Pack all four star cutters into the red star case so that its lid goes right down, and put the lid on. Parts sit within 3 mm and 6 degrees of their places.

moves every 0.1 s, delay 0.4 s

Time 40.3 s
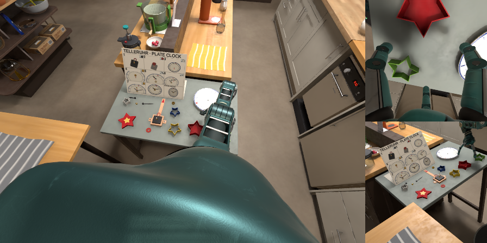C561 R546684354500600500537500593148t500416653i573542653m427542653e530601314

hold
R502501503502498499500t500506500i495497500m505497500
R506502507505494498500t500512500i490494500m510494500
R509502510507490497500t500511500i490494500m510494500
R510502511508486496500t500509500i491495500m509495500
R510503508507484496500t500506500i491495500m509495500
R509502505505482496500t500505500i491495500m509495500
R509500501502482496500t500505500i491495500m509495500
R508499498501482496500t500507500i492495500m508495500
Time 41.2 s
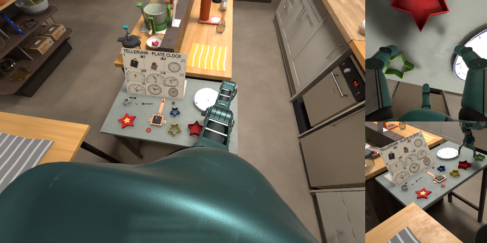C561 R549685357503600507528492596128t500427653i563536653m437536653e529603312

R507499495500482497500t500508500i497498500m503498500
R507499493499481497500t500508500i497498500m503498500
R506499491498481497500t500499500i495497500m505497500
R505499489497482498500t500510499i480489497m520489497
R503499487496482499500t500501500i499500500m501500500
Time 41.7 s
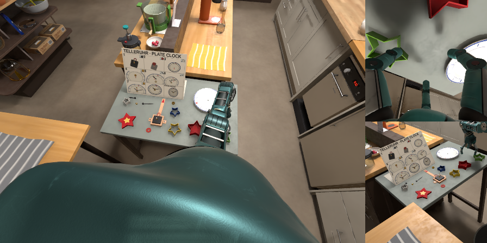C561 R554685358505599515495485599102t500437653i550529653m450529653e527609308

R503499484495482499500t500502500i501501500m499500500
R503499481494482499500t500499500i510506501m490506501
R502499479493483500500i505503500m495503500
R502499479493483501500
R502500481495482501500
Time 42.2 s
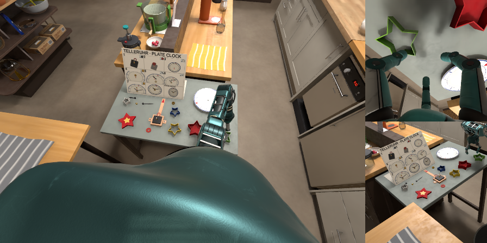C561 R556685353503599511462491592082t500445653i540523652m460523652e524616302

R503501484496481501500
R503503487498482500500
R504504490499482500500
R504506493499481500500
R504506495500481500500
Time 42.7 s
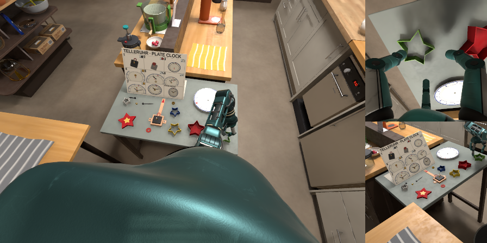C561 R557684343501600502438498578093t500445653i547527653m453527653e522623294

R504507495500481500500
R504507496500482500500
R503508497500483499500
R502507499501486499500
R501505500501490500500
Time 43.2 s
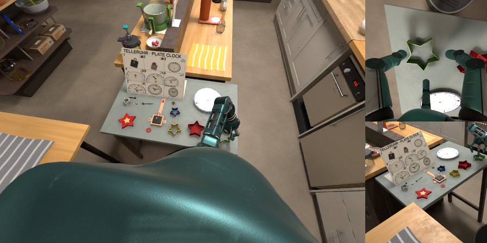C561 R560687338500600500413500550093t500445653i547527653m453527653e519628287

R501503500500494500500
R501501500500497500500
R500500500
R500500500
hold
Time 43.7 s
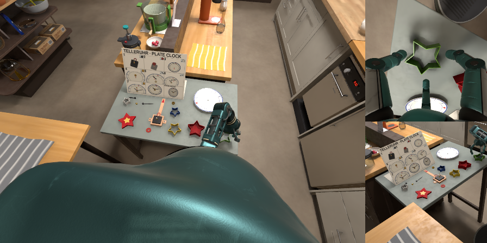C561 R561690337500600500404500528093t500445653i547527653m453527653e518631282

hold
R500501500t500501500
R500508499t500505500i496498500m504498500
R500514498
R500514498t500505500i496498500m504498500
R499510499t500505500i496498500m504498500
Rt500505500i496498500m504498500
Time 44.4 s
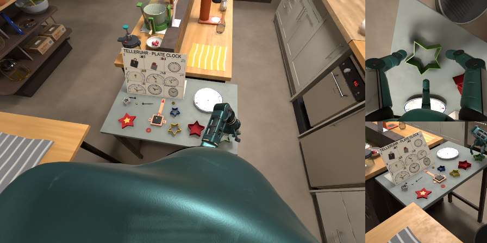C561 R561690337500600500403500525093t500445653i547527653m453527653e518631281

Rt500505500i496497500m504497500
R500500501t500505500i496497500m504497500
Rt500505500i496497500m504497500
Rt500505500i496497500m504497500
Rt500505500i496497500m504497500
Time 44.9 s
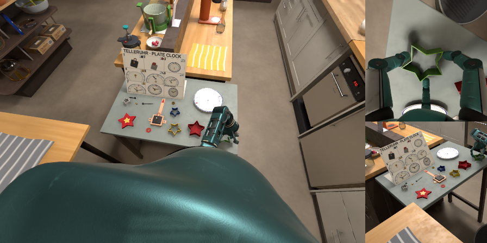C561 R561696337500600500403500525080t500453653i542524653m458524653e517631281

Rt500502500i498499500m502499500
R500499500t500502499i497498499m503498499
R500496499
R500491499t500503499
R500484499i498499500m501499500
R499480500
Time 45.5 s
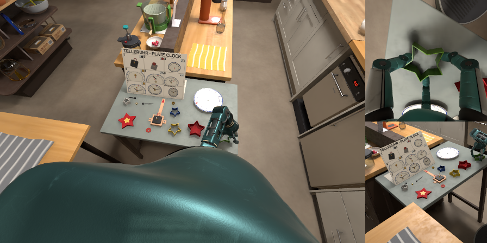C561 R561696337500600500403500525069t500459653i538522653m463522653e518631281

R499484500
R500490500
hold
hold
R500500501
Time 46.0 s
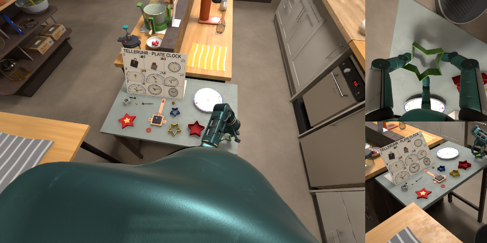C561 R560689337500600500403500525068t500458652i537521653m464521652e517631280

hold
R499499500i499498500m500499500
R496494501500496500500i499498500m500499500
R491490502500490500500i499498500m500499500
R483490504500485500500i499498500m500499500
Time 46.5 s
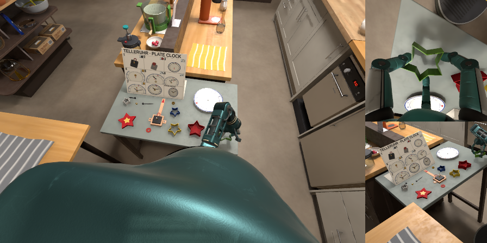C561 R561687337500600500403500525068t500458652i537521653m464521652e517631280

R476493506500482500500i499498500m500499500
R472496508500481500500i499498500m500498500
R471498508500481500500i499498499m500498499
R471499507500481500500i499498499m500498500
R472499506500481500500i499498499m500498500
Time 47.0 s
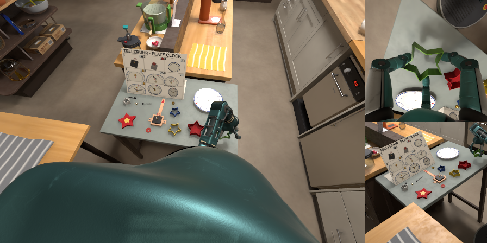C561 R555684338500600500401500510068t500458652i537521653m463521652e515632279

R473499506500481501500i499498500m500498500
R472499506500481501500i499498500m500498500
R472499506500481500500i499498500m500498500
R471500506500481500500i499498500m500498500
R471501506500481501500i499498500m500498500
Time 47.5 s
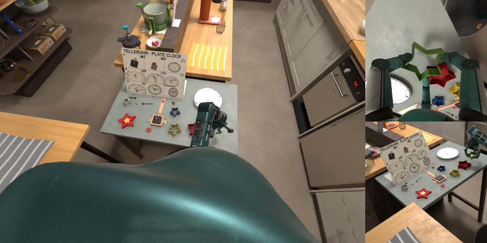C561 R541683342501600500403501476068t500458652i537521652m463521652e509635274

R472502506501481501500i499498500m500498500
R475504505501483501500i499498500m500498500
R478507504500485500500i499498500m500498500
R485509504500489500500i499498500m500498500
R492508503500492500500i499498500m500498500
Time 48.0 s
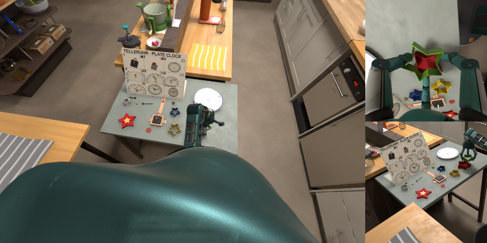C561 R526683345500600500417500444068t500458652i537521653m463521652e506636270

R497505502i499498500m500498500
Ri499498500m500498500
R500500500501500501500i499498500m500498500
Ri499498499m500498499
Ri499498499m500498499
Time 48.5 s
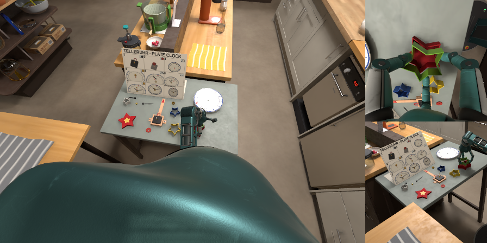C561 R518686347501600500430500428068t500458652i537521653m463521652e504637268

Ri499498500m500498500
Ri499498499m500498500
Ri499498500m500498501
Ri499498500m500498500
R502502501i499498500m500498500
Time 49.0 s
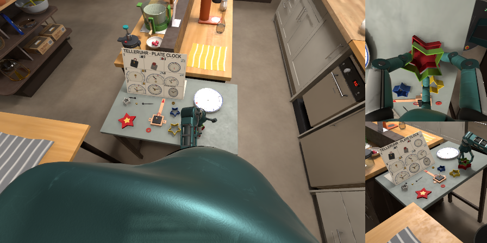C561 R517687347500600500431500428068t500458652i537521652m464521652e504637268

R504504502i499498500m500498500
Ri499498500m500498500
Ri499498500m500498500
R500500500i499498500m500498500
Ri499498500m500498500
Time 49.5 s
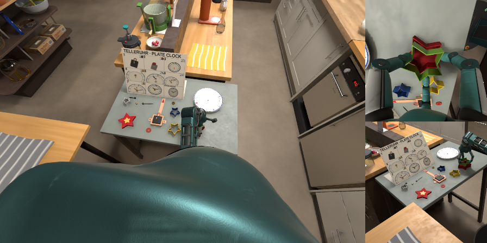C561 R518687347500600500431500428068t500458652i537521652m464521653e504637268

Ri499498500m500498500
Ri498498500m500498500
Ri498498499m500498499
Ri499498499m500498499
Ri499498500m500498500
R499503500i499498499m500498500
R499505500i499498499m500498500
Ri499498500m500498500
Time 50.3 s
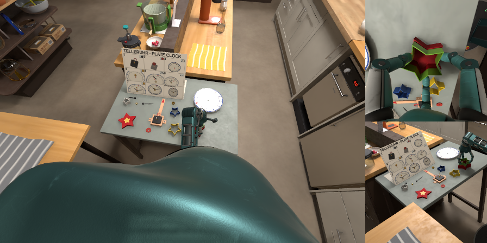C561 R519688347500600500431500428068t500458652i537521653m464521652e504637268

Ri499498500m500498500
R500500500i499498500m500498500
Ri498498500m500498500
Ri499498500m500498500
Ri499498500m500498500
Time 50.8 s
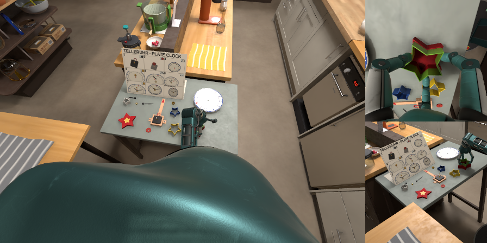C561 R518689347500600500431500428068t500458652i537521652m463521652e504637268

Ri499498500m500498500
Ri499498500m500498500
Ri499498500m500498500
R500503500i499498500m500498500
R500506500i498498500m500498500
R501506500i498498500m500498500
R501504500i499498500m500498500
Ri499498500m500498500
Ri499498500m500498500
Ri499498499m500498500
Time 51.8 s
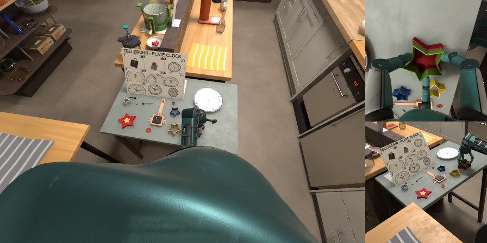C561 R518690347500600500431500428068t500458652i537521653m463521652e504637268

Ri498498499m500498500
Ri499498500m500498500
Ri499498500m500498500
Rt500502500i499498500m500499500
Rt500501500i499499500
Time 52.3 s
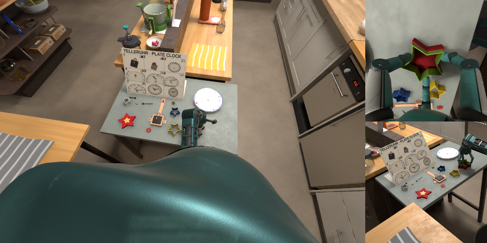C561 R519691347500600500431500428068t500458652i537521653m463521652e504637268

R500499500t500499500i500500499m499500500
R500498500t500499500i501501500m499501500
R500498500t500498500i502501500m498501500
R500498500t500497500i503502500m497502500
R500497501499499500500t500494500i505503500m495503500
R495493500499495500500t500494500m495503500
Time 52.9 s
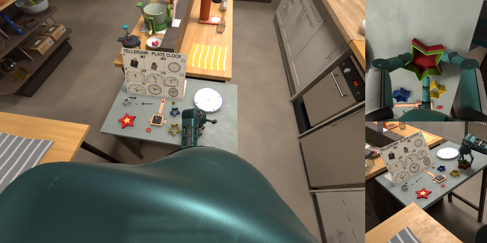C561 R519691347500600500431500428069t500457653i537521653m463521653e504637268

R489490498500490500500
R481491496500486500500
R474493495500483500500
R470496495500481500500
R469498495500480500500
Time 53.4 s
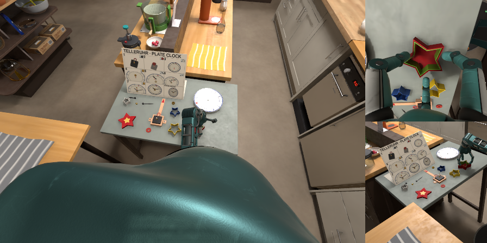C561 R518689347500600500433500426080t500451653i542524652m459524653e504636269

R470499495500480500500
R470500495500481501500
R470500495500481501500
R470501495500481501500
R473505495500482500500
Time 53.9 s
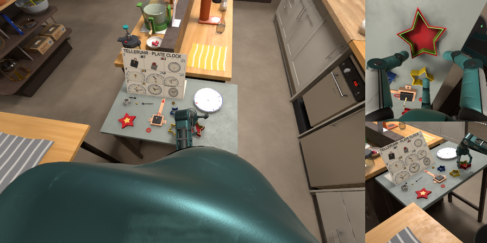C561 R505686345500600500458500409083t500450653i543525652m457525652e502638264

R478509496500485500500
R486511497500489501500
R492509498500492501500
R497505500
R499502500
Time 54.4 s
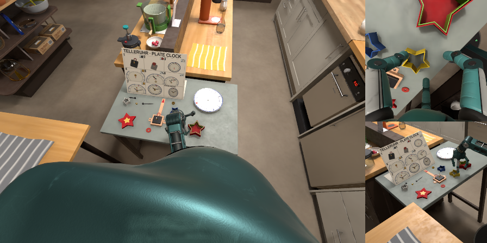C561 R490687342500600500491500400083t500450653i543525652m457525652e501638261

hold
hold
Rt500483500i487493501m513493501
hold
Rt500484499i487493500m513493500
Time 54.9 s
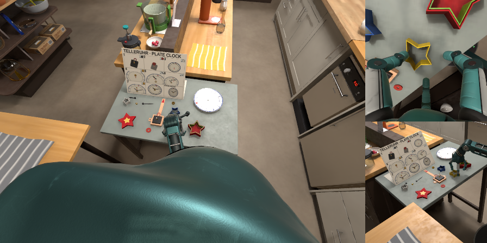C561 R485691341500600500504500400083t500450653i543525652m457525652e500638260

Rt500489499i489494499m511493499
Rt500492500
hold
hold
hold
hold
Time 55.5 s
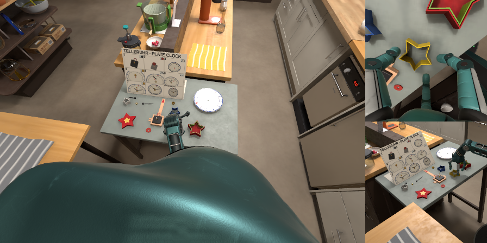C561 R485691341500600500504500400074t500431652i529517653m471517653e501638259

R500507499500499500500t500515500i496497500m504497500
R501513498
R501514498t500513500i496498500m504498500
R500510499t500508500i496497500m504497500
R499505500t500507500i496497500m504497500
Ri496497500m504497500
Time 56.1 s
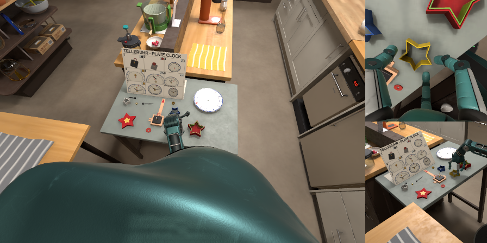C561 R485691341500600500504500400067t500428653i524514652m477513652e501638259

Rt500504500i495497500m505497500
Rt500505500i495497500m505497500
Rt500501500i498499499m502499499
hold
hold
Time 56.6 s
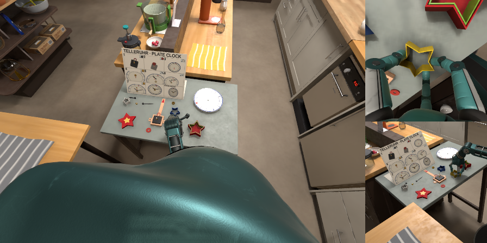C561 R485696341500600500504500400046t500445653i517510653m483510653e501638259

hold
hold
hold
R500496500
R500491499
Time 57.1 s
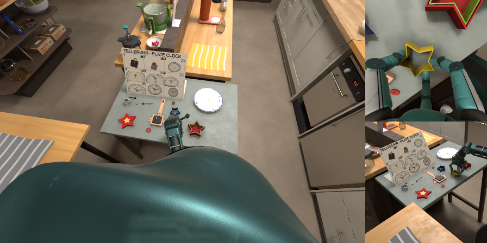C561 R485696341500600500504500400045t500446653i516509653m484509653e501638259

R500483500
R501479500
R501483501
R500490501
hold
hold
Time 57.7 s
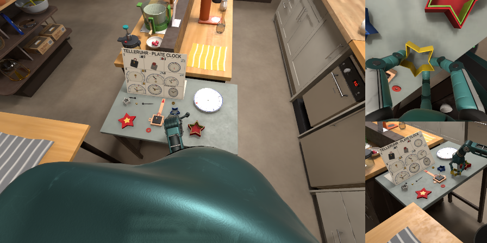C561 R485691341500600500504500400045t500446653i516509653m484509653e501638259

hold
R504496500500504500500
R509491500500509500500
R516489502500513500500
R520491503500515500500
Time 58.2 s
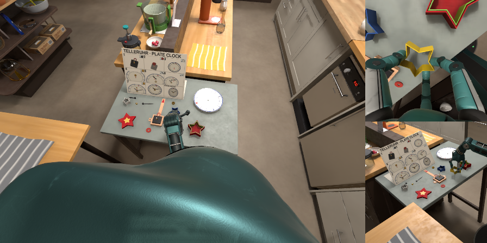C561 R486687341500600500504500400045t500446653i516509653m484509653e501638259

R523494503500517500500
R523497502500518500500
R524499503500518500500
R525501503499517499500
R525502503500517499500
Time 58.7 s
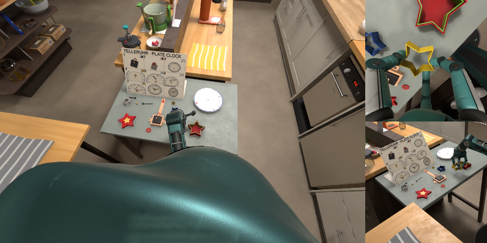C561 R492683342500600500485500401045t500446653i516509653m484509653e501638260

R524502502500517499500
R523502502500517500500
R523502502500517500500i499499499
R519505502500515499500i499499499
R514508501500513499500i499499499
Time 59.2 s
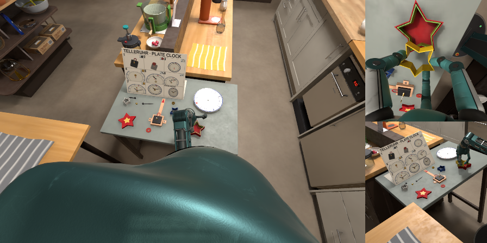C561 R505683343500600500455500411045t500446653i516509653m484509653e502638263

R508508501500510500500i499498499m501499499
R504506501500507500500m501499499
R502503501m501499499
Rt500502500i499499500
Ri499499500m501498500
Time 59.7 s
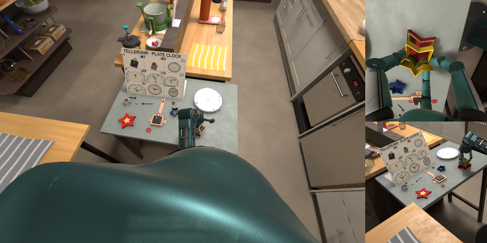C561 R515686344500600500433500426045t500446653i517510652m484509653e503637266

Ri499499500
Ri499498499
Ri499498499m501498499
Rt500501500i499498499m501498499
Rm501498499
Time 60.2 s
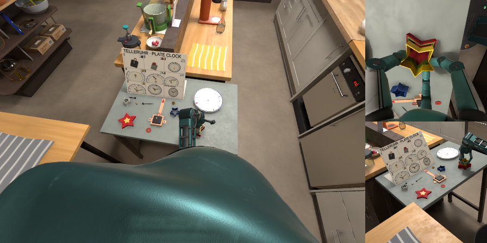C561 R515687345500600500429500429045t500446653i517510653m484509652e503637266

hold
R500502500
R500505500
R500507499
R500507499
R501506500
